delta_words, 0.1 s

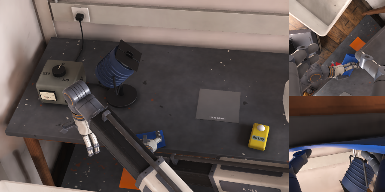R -86 1436 1145, -8 41 91, -100 -9 -5, 98, tips 0 -59 145, 12 57 147, -12 56 147. L -261 1211 935, 0 100 0, -44 0 90, 70, tips 0 45 145, 12 -43 147, -12 -43 147. Camera 1453, -4 73 69, 100 6 0

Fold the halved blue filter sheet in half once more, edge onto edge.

R right 3 down 2 tipaway 0 open 10t500494500i500507499m500504500 L right 0t500500500i500500500m500500500
